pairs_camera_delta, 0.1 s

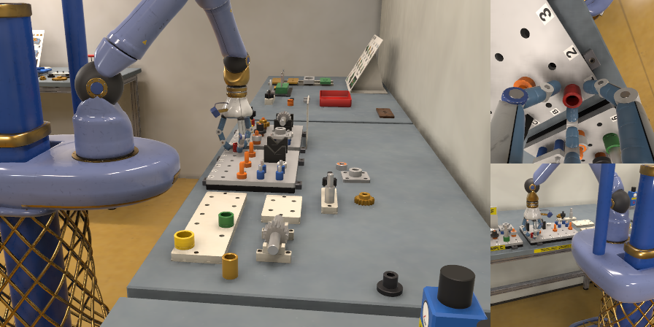R -24 -52 1561, 0 96 29, -30 -28 91, 36, tips 0 -26 146, 22 13 146, -23 13 146. Base. Camera 446, -1 -95 -30

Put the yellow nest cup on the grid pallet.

position x=+0 y=-2 z=-1 grip=+1 thumb thumb_x=+0 thumb_y=+0 thumb_z=+0 index index_x=+0 index_y=+0 index_z=+0 middle middle_x=-1 middle_y=+0 middle_z=+0 | base forward=+0 left=+0 turn_left=+0.0
